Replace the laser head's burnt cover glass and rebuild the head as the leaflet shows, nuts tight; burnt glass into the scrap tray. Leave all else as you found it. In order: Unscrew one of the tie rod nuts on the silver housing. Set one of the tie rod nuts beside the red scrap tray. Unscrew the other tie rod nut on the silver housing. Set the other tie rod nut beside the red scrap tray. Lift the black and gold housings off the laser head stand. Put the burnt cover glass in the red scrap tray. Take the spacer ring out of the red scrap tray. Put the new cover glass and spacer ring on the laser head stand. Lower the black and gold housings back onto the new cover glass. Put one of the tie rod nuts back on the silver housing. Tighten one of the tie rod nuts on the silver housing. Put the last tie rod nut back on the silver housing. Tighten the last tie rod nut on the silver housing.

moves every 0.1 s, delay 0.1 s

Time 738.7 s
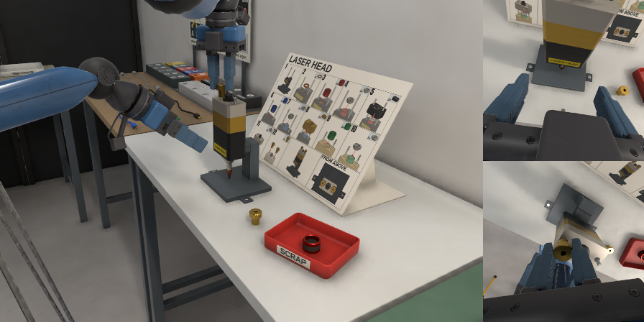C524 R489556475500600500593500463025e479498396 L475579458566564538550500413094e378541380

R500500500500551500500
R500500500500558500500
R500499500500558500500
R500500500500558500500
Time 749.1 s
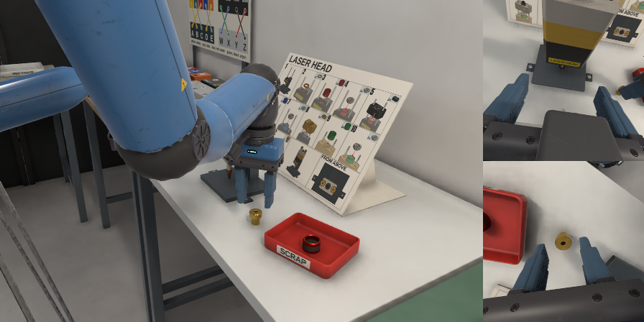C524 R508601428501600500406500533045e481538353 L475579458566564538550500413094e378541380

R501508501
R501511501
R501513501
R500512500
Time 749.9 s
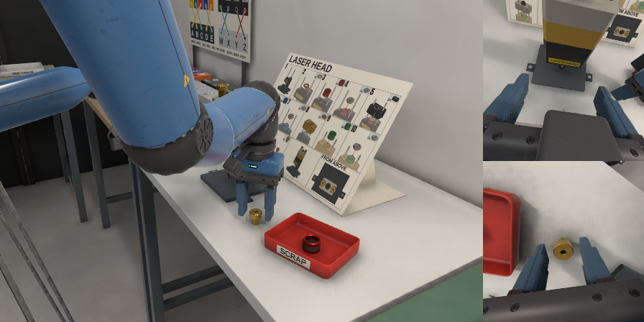C524 R508608429501600500406500533045e481537354 L475579458566564538550500413094e378541380

R500500500500500500471
hold
hold
hold
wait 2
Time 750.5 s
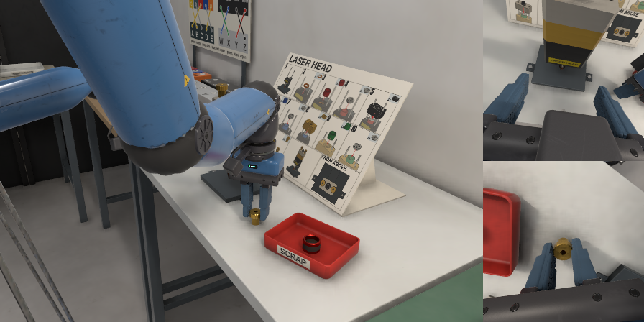C524 R508609429501600500406500533025e481537354 L475579458566564538550500413094e378541380

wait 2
R500491500
R499480500
R500466502499495500500
R500456505499486500500
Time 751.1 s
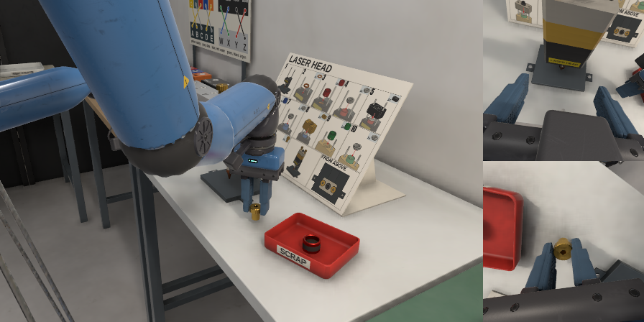C524 R508604429501600500406500533025e481537353 L475579458566564538550500413094e378541380

R500455511500471500500
R500460517500457500500
R501463521499449500500
R501466522499447500500
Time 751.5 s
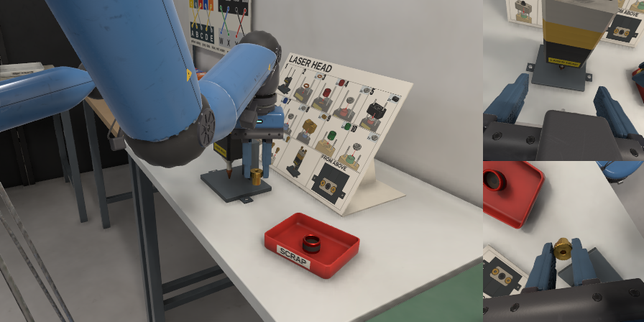C524 R508586433501600501400501491025e482535358 L475579458566564538550500413094e378541380

R501467522500447500500
R500467521500447500500
R500467520500447500500
R501467521500447500500
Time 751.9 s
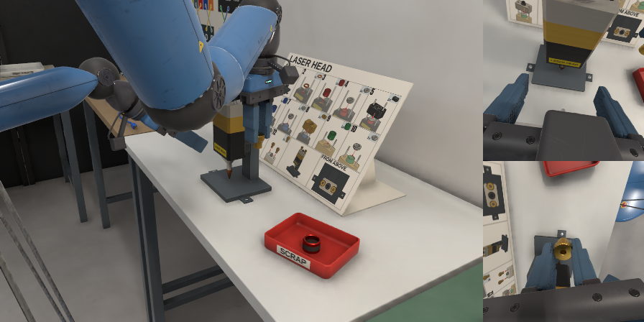C524 R508571443500600500438500421025e484528368 L475579458566564538550500413094e378541380

R501468521500447500500
R500469521500447500500
R496472520500448500500
R491476519500448500500
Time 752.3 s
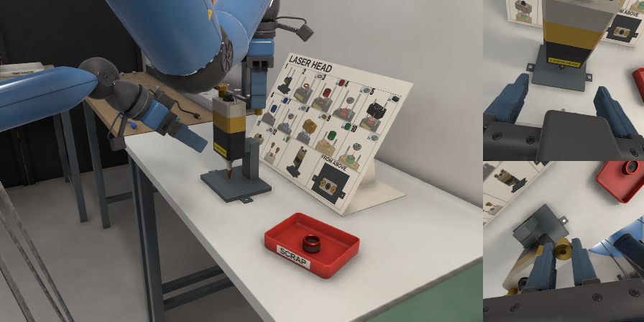C524 R509557452500600500516500401025e486519379 L475579458566564538550500413094e378541380

R482485517501449500500
R476492515501452500500
R479497511500464500500
R486499507500478500500
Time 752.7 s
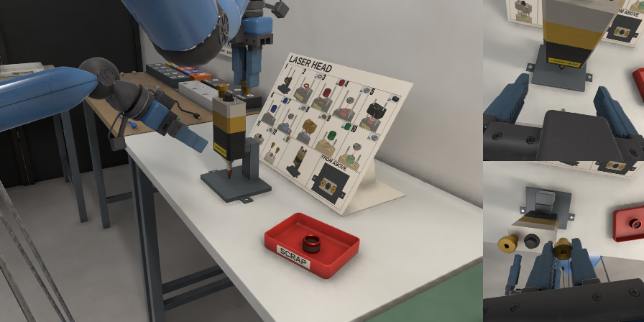C524 R502550460500600500581500441025e484513385 L475579458566564538550500413094e378541380

R493500503500489500500
R498500501
hold
hold
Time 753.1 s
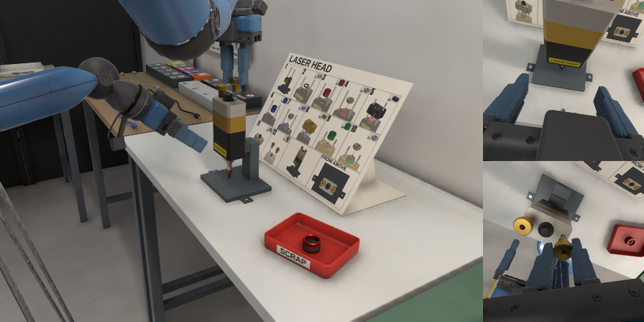C524 R497549462500600500591500459025e482512386 L475579458566564538550500413094e378541380

R500504499
R499508499
R499509499
R500509499
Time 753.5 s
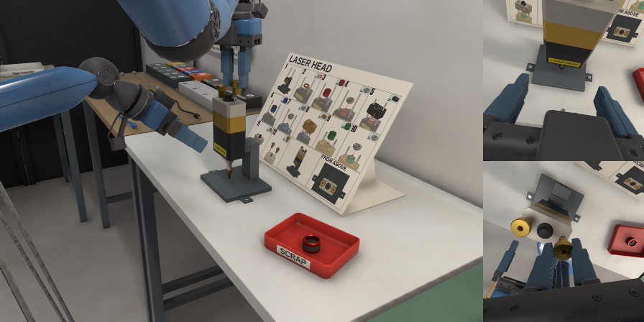C524 R497551462500600500591500459025e482513386 L475579458566564538550500413094e378541380

R500509500
R500507500500504501500
R500503500500524500500
R500502500500547500500
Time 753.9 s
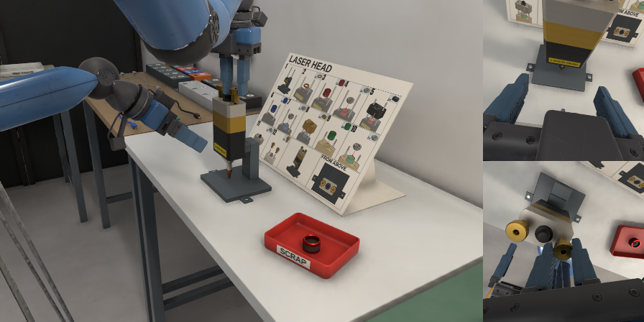C524 R497555461500600500590500457025e482513385 L475579458566564538550500413094e378541380

R500502500500557500500
R500502500500559500500
R500502500500559500500
R500502500500559500500
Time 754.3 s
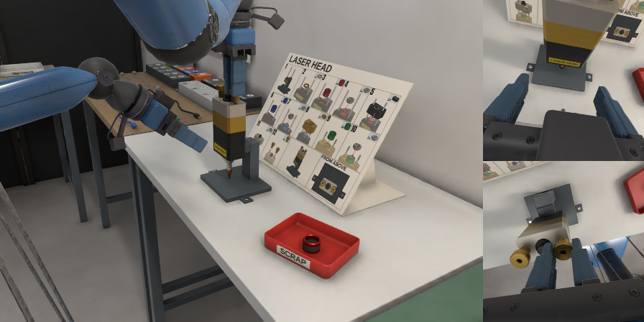C524 R497555462500600500533500406025e482513385 L475579458566564538550500413094e378541380

R501502500500559500500
R501502500500559500500
R501502500500559500500
R501502500500559500500
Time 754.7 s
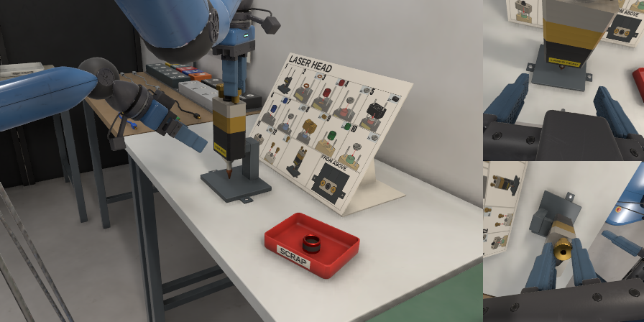C524 R497555462500600500446500416025e482513386 L475579458566564538550500413094e378541380

R501502500500559500500
R501501499500559500500
R501501499500559500500
R501501499500559500500
